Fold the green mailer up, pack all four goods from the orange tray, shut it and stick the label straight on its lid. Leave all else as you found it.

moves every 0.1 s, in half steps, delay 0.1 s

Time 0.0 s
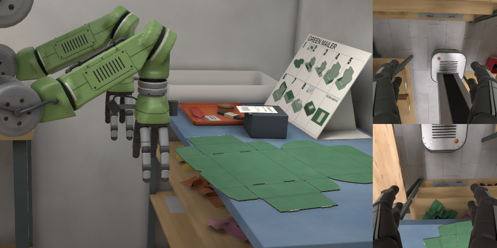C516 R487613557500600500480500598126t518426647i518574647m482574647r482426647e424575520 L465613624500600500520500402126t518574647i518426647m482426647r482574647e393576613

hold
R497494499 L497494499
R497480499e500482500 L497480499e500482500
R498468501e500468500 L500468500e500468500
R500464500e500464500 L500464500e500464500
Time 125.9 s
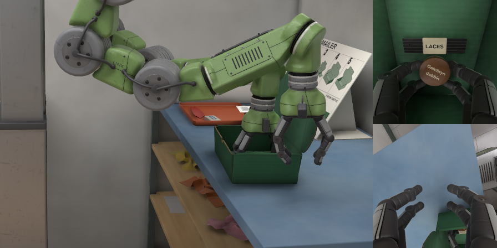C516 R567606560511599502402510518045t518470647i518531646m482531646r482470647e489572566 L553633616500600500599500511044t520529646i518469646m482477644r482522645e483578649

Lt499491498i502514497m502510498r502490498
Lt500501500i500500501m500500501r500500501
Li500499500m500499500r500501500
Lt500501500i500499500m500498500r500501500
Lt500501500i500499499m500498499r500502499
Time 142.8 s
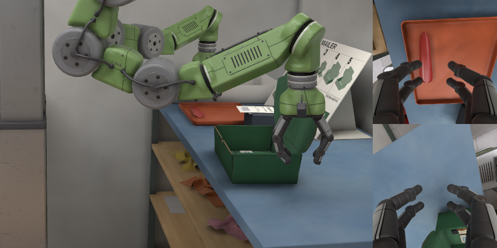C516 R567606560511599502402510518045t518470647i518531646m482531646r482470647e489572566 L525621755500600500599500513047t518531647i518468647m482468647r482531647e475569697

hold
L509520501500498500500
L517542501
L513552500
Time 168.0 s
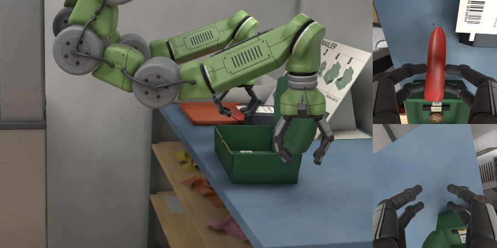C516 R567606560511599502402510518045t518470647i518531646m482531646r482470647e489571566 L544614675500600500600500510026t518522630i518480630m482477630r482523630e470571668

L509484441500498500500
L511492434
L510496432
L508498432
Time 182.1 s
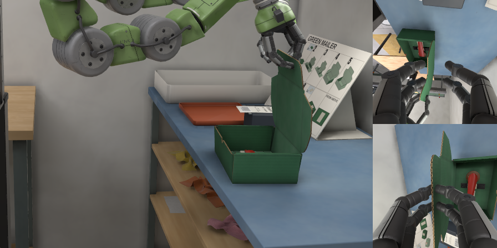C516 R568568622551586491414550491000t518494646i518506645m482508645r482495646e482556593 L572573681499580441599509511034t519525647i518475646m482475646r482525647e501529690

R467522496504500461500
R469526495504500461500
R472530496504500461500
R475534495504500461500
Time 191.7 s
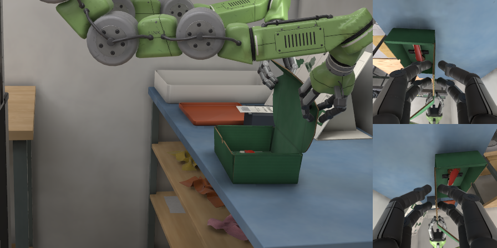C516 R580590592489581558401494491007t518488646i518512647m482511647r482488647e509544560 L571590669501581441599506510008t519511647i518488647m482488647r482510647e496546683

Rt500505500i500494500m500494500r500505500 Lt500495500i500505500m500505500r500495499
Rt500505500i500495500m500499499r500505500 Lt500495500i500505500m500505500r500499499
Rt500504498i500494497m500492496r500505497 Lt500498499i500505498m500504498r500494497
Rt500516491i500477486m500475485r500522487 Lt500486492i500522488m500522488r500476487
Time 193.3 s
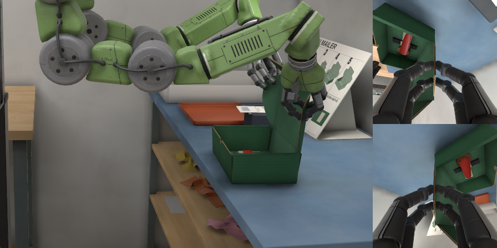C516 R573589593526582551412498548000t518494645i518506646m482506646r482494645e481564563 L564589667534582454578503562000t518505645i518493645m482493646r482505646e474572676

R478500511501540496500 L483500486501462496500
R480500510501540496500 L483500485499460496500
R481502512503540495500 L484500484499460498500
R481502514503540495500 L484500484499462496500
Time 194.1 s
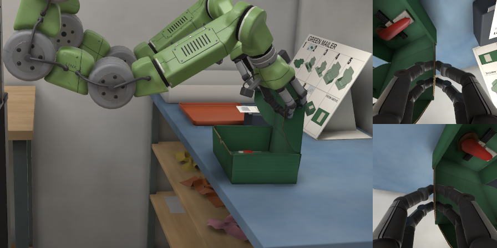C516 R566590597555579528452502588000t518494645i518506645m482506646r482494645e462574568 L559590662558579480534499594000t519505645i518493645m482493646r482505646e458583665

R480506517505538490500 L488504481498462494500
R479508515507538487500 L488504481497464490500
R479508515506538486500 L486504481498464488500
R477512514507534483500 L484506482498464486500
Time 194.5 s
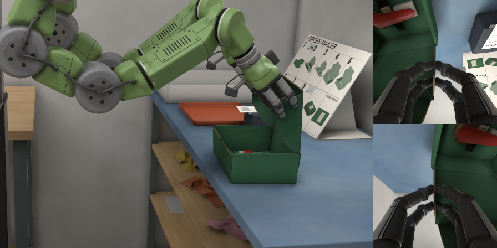C516 R563591599566574514478501598000t518494645i518506645m482506646r482494645e454577569 L557591659565576496507499600000t519505645i518493645m482493646r482505646e452587661

R471518509507522477500 L484506482496464487500
R466524504507512468500 L483508485497470484500
R462532499505504463500 L473516488500482475500
R459538496504502461500i500460469 L466522492502492468500
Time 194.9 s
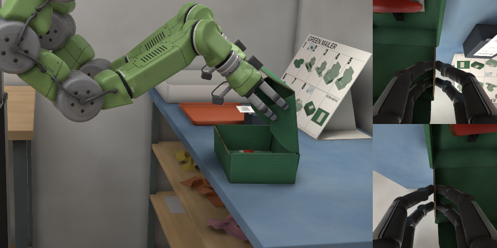C516 R558593601580560507493498600000t518494645i518506645m482506646r482494645e440583565 L554592656573568511484500599000t519505645i518493646m482493645r482505646e441592659

R460542494504500459500 L461528496501498464500
R463546495504500459500 L463530497503500463500
R467548496504500459500 L465534496503500463500
R471550494504500459500 L468534498503498463500
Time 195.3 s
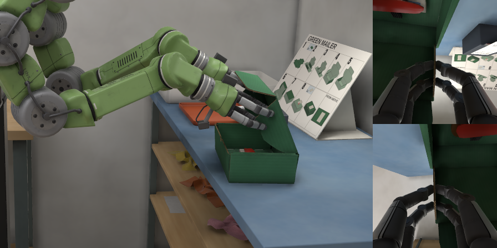C516 R551599600593535508493497600000t518494645i518506645m482506646r482494645e425589556 L547597655588546514483502599000t518505645i518493646m482493645r482505646e420598663

R475554495504500459500 L470536499503498463500
R480548498504500465500 L472538498503500463500i500540469r500459468
R490534501502498480500 L477540501503500463500
L482536497503500470500
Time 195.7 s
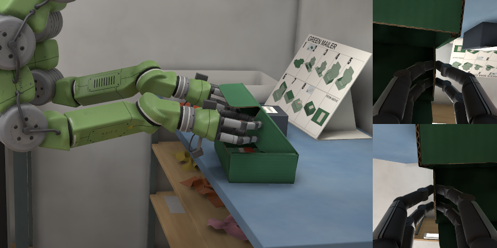C516 R546606599599510509491496600000t518494645i518506645m482506646r482494645e419595552 L541604654597519516483503599000t518505645i518493646m482493645r482505646e406599667

L492520494502502485500
R501504497500502500500 L498506494
hold
hold
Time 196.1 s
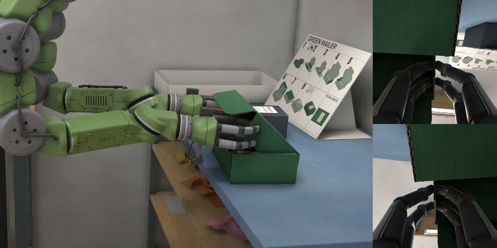C516 R546607599599509509491496600000t518494645i518506645m482506646r482494645e419595552 L539607654598509515484504599000t519505645i518493645m482493645r482505646e405599668

hold
Rt500519490i500473484m500472483r500526484
Rt500503499i500495498m500495498r500505498
Rt500499500i500501500m500501500r500499500
Rt500499499i500501500m500501500
Rt500499499i500502500m500502500r500499500
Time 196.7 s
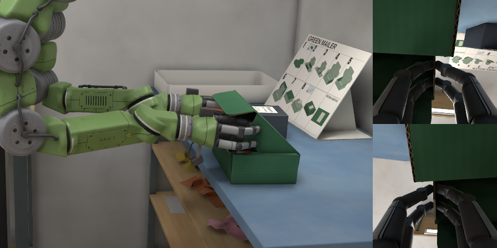C516 R546607599599509509491496600001t518491646i518508646m482508647r482491646e419595552 L539607654598509515484504599000t519505645i518493645m482493645r482505646e405599668

Rt500499499r500499499
Rt500493500i500508500m500510500r500493500
Rt500488500i500511500m500512500r500488500
Rt500488500m500510500r500487500
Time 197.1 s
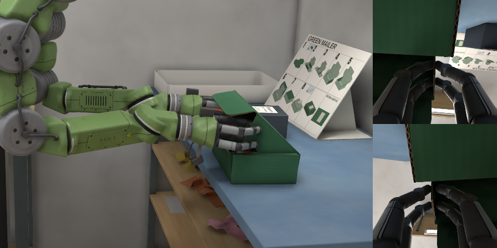C516 R546607599599509509491496600013t518484646i518513646m482514646r482485646e420595552 L539607654598509515485504599000t519505645i518493645m482493645r482505646e405599668

Rt500493500r500493500
Rt500500501i500503500r500499500
hold
Rt500503500
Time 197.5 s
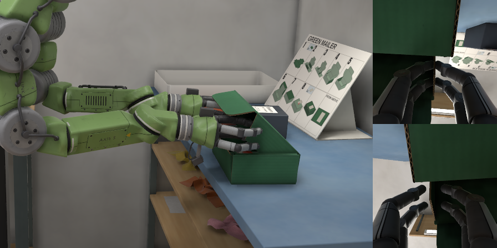C516 R546607599599509509491496600025t518478647i518519646m482520647r482479646e420595552 L539607654598509515484504599000t519505645i518493645m482493645r482505646e405599668

Rr500501501
R494498500t500501500
R479498498
R465498496
R461496496
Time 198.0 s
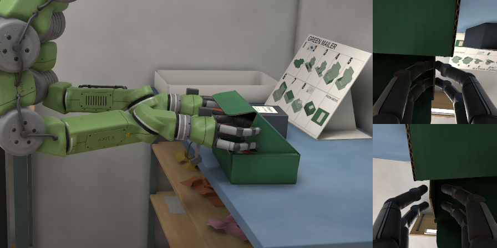C516 R543607599599509509491496600023t518480647i518520646m482520647r482480647e417594550 L539607654598509515484504599000t518505645i518493645m482493646r482505646e405599668

R461496496
R461496496
R471494480495502506500
R494490447485512519500
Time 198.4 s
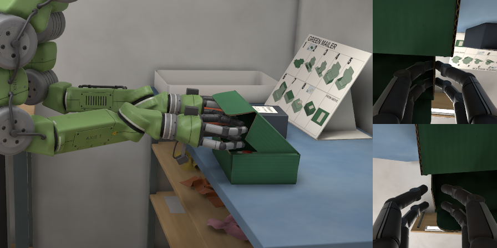C516 R535607598599510509491496600023t518480647i518520646m482520647r482480647e413592544 L539607654598509515484503599000t518505645i518493645m482493646r482505646e405599668

R513488421477520532500
R520486410473522540500
R520482423471514541500
R518472459468492537500e515484541
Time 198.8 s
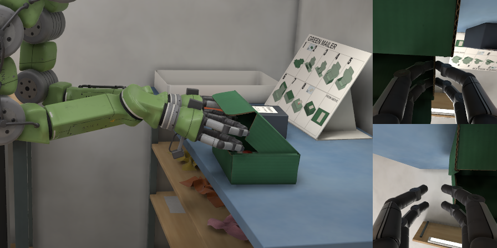C516 R537605581594532493503512599023t518480647i518520646m482520647r482480647e411586550 L539607654598509515484504599000t519505645i518493645m482493646r482505646e405599668

R516462491468474533500e525494538
R516456505468464531500e537498537
R515458508468462531500e551490534 Le500498500
R516458510470462530500
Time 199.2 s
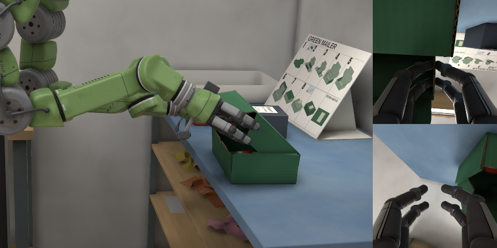C516 R541598579585552500480533592023t518480647i518520646m482520647r482480647e418585558 L539607654598509515484503599000t518505645i518493645m482493646r482505646e405598668

R516460510470462532500
R518458509470462532500
R517456507470462530500
R515458508470464530500 Li500540470m500541468r500459467
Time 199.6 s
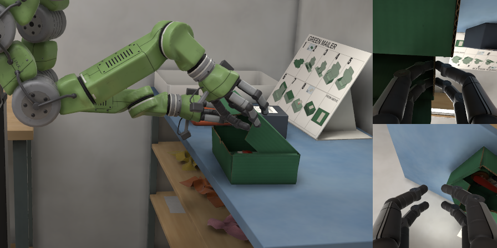C516 R544590581571570508449543574023t518480647i518520646m482520647r482480647e435580563 L539607654598509515484503599000t518505645i518493645m482493645r482505646e405598668

R512460513470462530500
R506468527470462530500e590460518
R497476545472460530500e580466521
R488488569475456527500e563468526 L500500500499500498500e500504500
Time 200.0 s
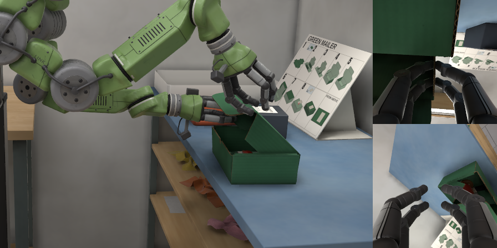C516 R545583586552585508423543547023t518480647i518520646m482520647r482480647e452572567 L539607654598509515484504599000t518505645i518493645m482493645r482505646e405598668

R480498584477454526500e554470531
R476502591479454526500
R477498593479454526500
R475500594479454526500
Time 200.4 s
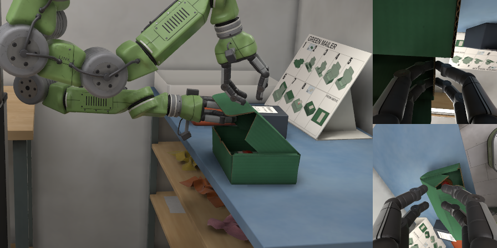C516 R541583603533594506406532512023t518480647i518520646m482520647r482480647e462565575 L540608654598509515484504599000t518505645i518493645m482493645r482505646e405598668

R478500578484462522500
R487500544491478511500
L498498501
hold
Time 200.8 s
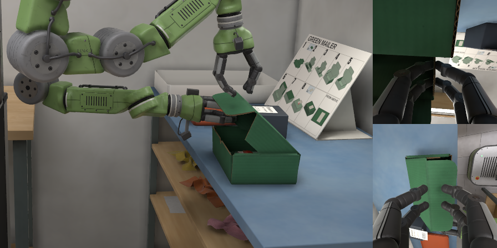C516 R538583616521598502403521487023t518480647i518520646m482520647r482480647e466558580 L540608654598509515484504599000t518505645i518493645m482493646r482505646e405598668

hold
hold
hold
R500500500
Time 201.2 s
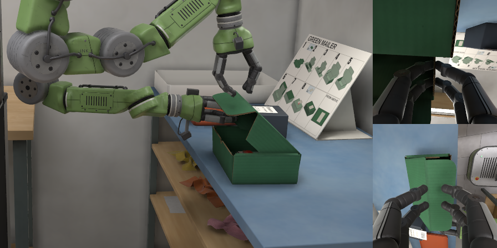C516 R538583616521598502403521488023t518480647i518520646m482520647r482480647e466559580 L540608654598509515484504599000t518505645i518493645m482493645r482505646e405598668

R502502499
hold
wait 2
Rt500496500i500505501m500505500r500496500
Rt500490500i500510501m500510500r500490500
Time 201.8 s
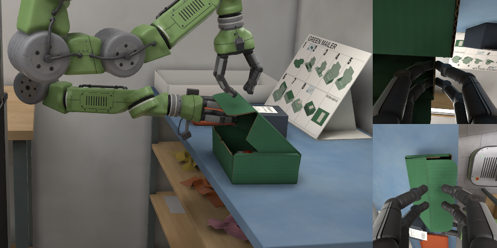C516 R538583616521598502403521488023t518480647i518520646m482520647r482480647e466559580 L540608654598509515484504599000t518505645i518493645m482493646r482505646e405598668

Rt500485500i500515500m500515500r500485500
Rt500486500i500515500m500515500r500485500
hold
hold
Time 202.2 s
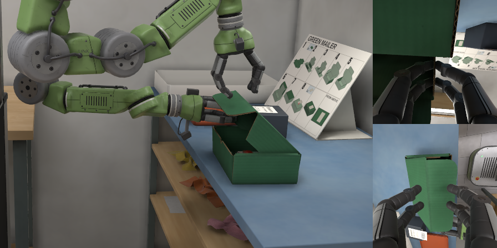C516 R538583616521598502403521488053t518465647i518534647m482534647r482466647e466559580 L540608654598509515484504599000t518505645i518493645m482493646r482505646e405598668

hold
Rt500499500
R497504499501500504500
R499516498499500509500
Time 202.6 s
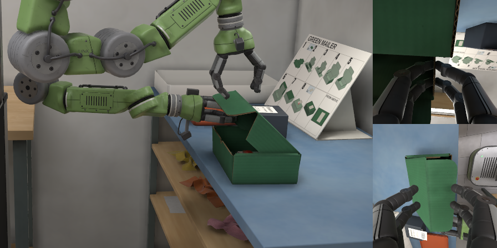C516 R538584616520598503403520488059t518462647i518538647m482538647r482463647e467559580 L540607654598509515484504599000t518505645i518493645m482493646r482505646e405598668

R501528497498500513500
R502534499498498515500
R501534497498498515500
R501534497498498515500
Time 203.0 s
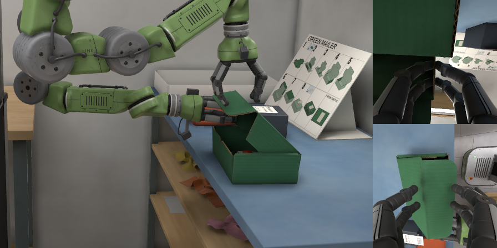C516 R538591615510600501401510487060t518462647i518538647m482538647r482462647e470558581 L540607654598509515484504599000t518505645i518493645m482493646r482505646e405598668

R499528498498500513500
R499516498
hold
R496506499501500502500
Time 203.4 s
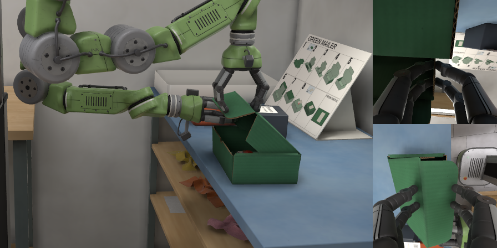C516 R539594615504600500401504487060t518462647i518539647m482538647r482462647e472557582 L539608654598509515484503599000t519505645i518493645m482493645r482505646e405598668

hold
hold
Rr500501500 Lt500482490i500526485m500528484r500472483
Lt500497499i500505498m500506498r500495498
Lt500501500i500499500m500499500r500501500
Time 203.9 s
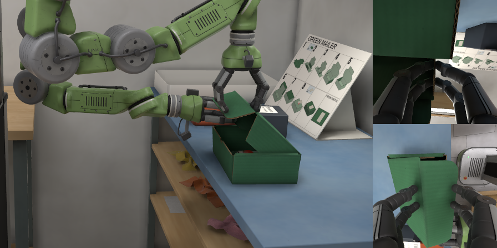C516 R539594615504600501401504487061t518462647i518538647m482538647r482461646e472557582 L539608654598509515484503599000t519506646i518493646m482492646r482505647e405598668

Lt500501500i500499500m500499500r500501500
Rt500501500 Lt500501499i500498499m500499499r500501499
Lt500501499i500498499m500498499r500501499
Rr500502500 Lt500507499i500492500m500493500r500510499
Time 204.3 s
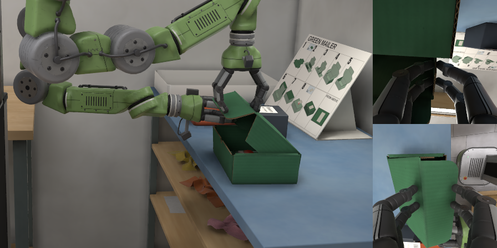C516 R539594615504600500401504487061t518462647i518539647m482538647r482461646e472557582 L539607654598508515484504599003t519509646i518491645m482490646r482508646e405598668

Ri500499500 Lt500512500i500490501m500487500r500515499
Lt500513500m500486501r500513500
Lt500506501i500495501m500488501r500506501
Rm500499500 Lm500492501
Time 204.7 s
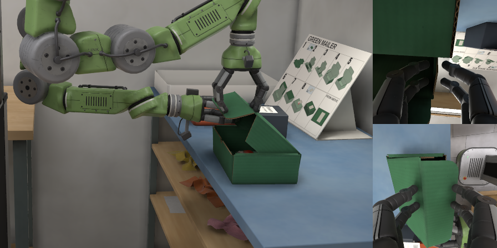C516 R539594615503600500401503487061t518462647i518539647m482539646r482462646e472557582 L540607654599508515485504599025t519522646i518481646m482477646r482521646e405598668

Ri500498500 Lt500498500m500495500
R497504499r500502501 Li500499500
Lt500499500m500499500
L492498496m500501500
Ri500497499 L477498495m500502500
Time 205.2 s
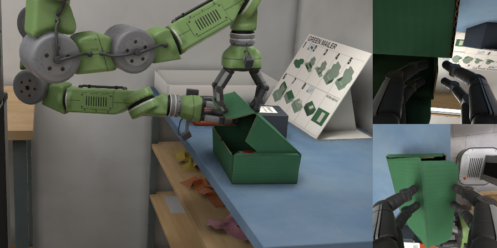C516 R539594615503600500401503487061t518462647i518539647m482539646r482462647e472557582 L539607654599508515485504599024t519520646i518480647m482474646r482520647e404598668

L464496492m500503500
Ri500497500 L459494490498498501500m500503500
Rm500495500r500500499 L457494488498498501500m500503500
Rr500499499 L457494490
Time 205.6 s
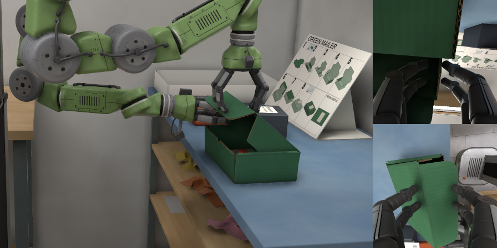C516 R538594615502600500401502486060t518462647i518538646m482544646r482463647e472556582 L533607652598508516484504599024t519521647i518480647m482477646r482520647e400596673

Rm500490500 L462494506497496505500m500502501
Rm500489500 L478492543498484515500
Rm500487500r500499500 L489490577497476524500
R499506496i500501500m500489500 L495488592496472528500m500502500
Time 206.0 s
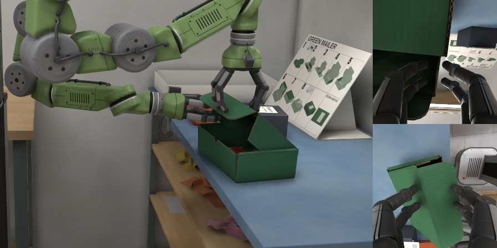C516 R538594616502600501401502486059t518461647i518537646m482540646r482463646e472556582 L527606658596514524476502597024t519520647i518480647m482478647r482520647e396595674

Rm500491500 L505484584493476532500m500504499
Rm500493501 L531470557489488539500m500510497
L556456531485502545500m500515496
Rm500498501 L568450516481508548500m500516496e646518456
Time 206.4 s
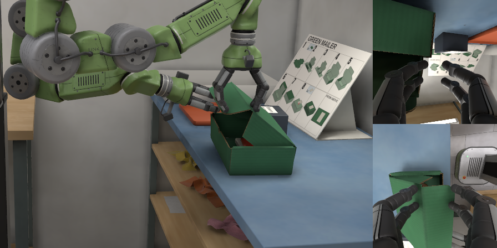C516 R539593615503600501401503487059t518462647i518537646m482533646r482458646e472556581 L531603673587537534464499593024t519520647i518480647m482473648r482520647e406596665

Rm500501501r500506500 L572450509482510550500m500509497
Rm500503502r500510501 L572452503482512550500
Rm500505502r500513501 L574460489482512550500m500501499
Rm500505502r500515501 L578476467485510551500i500507498m500497501
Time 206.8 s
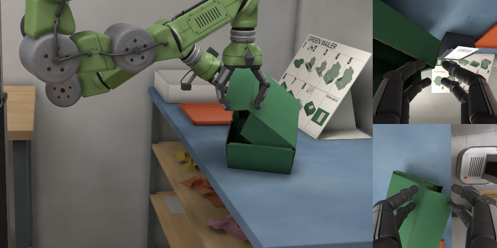C516 R539592614505600501401505488059t518462647i518537646m482533646r482453646e472556581 L545595674573565521473499596031t519520647i518473648m482488644r482520647e439595661

Rm500504501r500516500 L582490447487510552500i500510497m500493502
Rr500516500 L587502435492512555500i500512496m500491502
Rr500514500 L583508432495512552500i500510497m500492502
Rm500500499r500512500 L575528426497508549500i500517495m500494501
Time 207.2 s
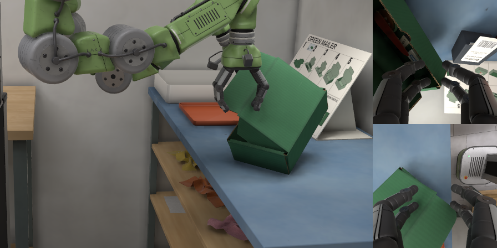C516 R539594615504600501401504488059t518462647i518537646m482538648r482465646e472557581 L561592664551586507484502599028t519520647i518476647m482480646r482520647e470580660

Rr500501500 L568526424500504540500i500502500m500499501
Rr500493500 L555532420499502532500i500497502m500501500
Rr500491500 L546538419498500528500i500495502
L546544419498498526500
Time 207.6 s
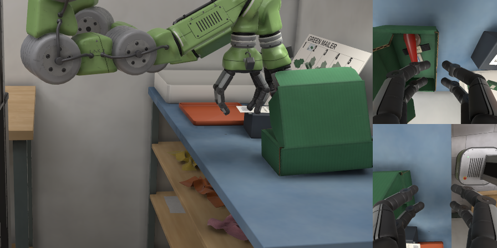C516 R539595615503600500401503487059t518462647i518537646m482538647r482468646e472557581 L575599648526596503487500599022t519520647i518482646m482479647r482520647e489565654

Rr500496500 L540548433498498521500
L517558461
L498566486501500502500
L489572499
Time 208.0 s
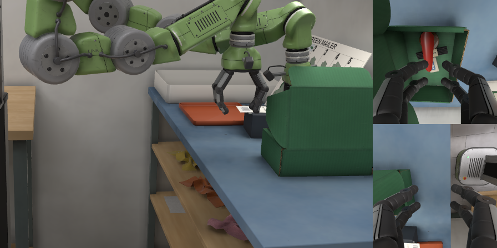C516 R539595615503600500401503487059t518462647i518537646m482538647r482463646e472557581 L581609637513599502486500599024t519520647i518480646m482480646r482520647e497558649

L484564501
L475544500
L474522498
L485506498
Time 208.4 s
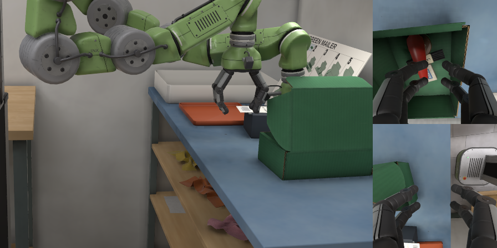C516 R539594615503600500401503487059t518462647i518537646m482538647r482462646e472557581 L578620637514599501486500599024t519520647i518480646m482480646r482520647e493564649

hold
hold
hold
hold
L498500501
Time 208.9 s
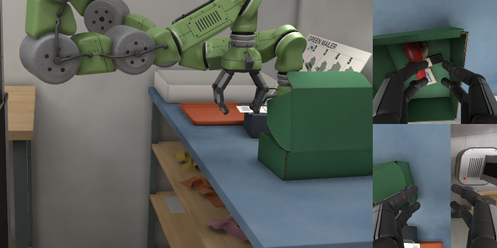C516 R539595615503600500401503487059t518462647i518537646m482538647r482462646e472557581 L577620637514599502486500599024t519520647i518480646m482480646r482520647e492565649

hold
hold
hold
R476486476t500504500i500496500m500496500r500504500 L501488502491500499500t500503500i500497500m500497500r500503500
R458472452501502497500t500510500i500490500m500490500r500510500 L501476504482500495500
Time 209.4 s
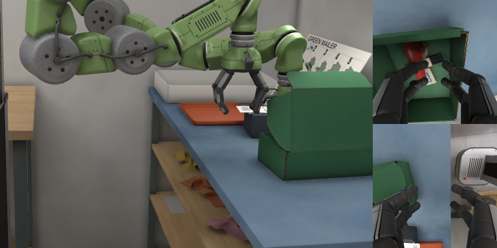C516 R538594615503600500401503487059t518462647i518537646m482538647r482462646e470557580 L577620637514599502486500599024t519520647i518480647m482480646r482520647e492565650

R468472439504514492500t500511500i500488500m500488500r500512500e462514466 L500464508479500494500m500498500e497504516
R491480438505526488500t500509499i500487498m500487498r500513498e479532473 L497462511482500495500m500499500e500498515
R511488436506532486500t500501500i500499500m500499500r500501500e496520487 L503470516487496504500e515482521
R521490435506534486500t500503500i500497500m500497500r500503500 L508482518492492513500
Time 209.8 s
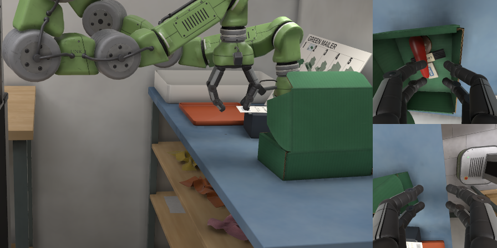C516 R534589603510599503401510499035t518474646i518525646m482525646r482475646e463561574 L578613638517598489486514598030t519523647i518477647m482477647r482523647e492565654

R524492436508534485500t500513496i500483495m500482495r500517495 L511488522495490516500
R520490437507534483500t500501500i500499500m500499500r500501500 L510490520495488518500
R518488436507534483500r500497501 L506492525498490515500
R518488436507532483500i500509503 L502492533500494508500
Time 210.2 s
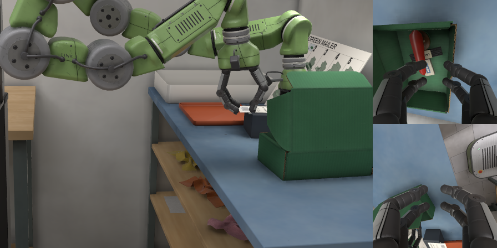C516 R540588589522597505405520524022t518480645i518518644m482518645r482482644e460565569 L580612642506599485477516596030t519523647i518477647m482477647r482523647e500555657

R520488431507532483500 L499494538501498504500
R525488425509532482500 L502500539
R531486419510530480500 L500524525504500501500
R534486420511526482500 L499546509
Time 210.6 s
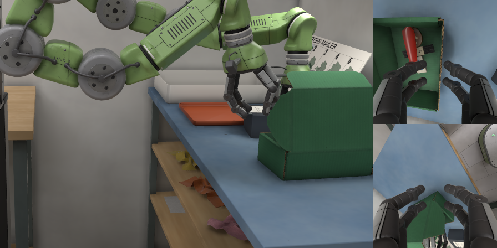C516 R545585574535594505416528546034t518474646i518525647m482525646r482475647e459570565 L581612650503599486475514596030t519523647i518477647m482477647r482523647e501553660

R521490447507518487500 L499558496
R506496479 L498558494502500499500
L497536497
Re509510501 Le502496499
